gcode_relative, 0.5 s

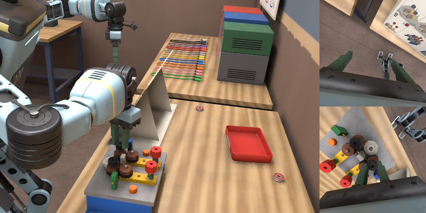R 429 -236 138, 0 0 -100, -77 63 0, 26. L 412 381 208, 0 0 -100, 0 -100 0, 110. Base. Camera 426 -1023 654, 13 89 -45, 99 -12 6

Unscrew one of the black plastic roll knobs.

T1 G91 G1 X-2.8 Y12.0 Z25.7 A0.0 B-0.1 C-15.7 S0.0
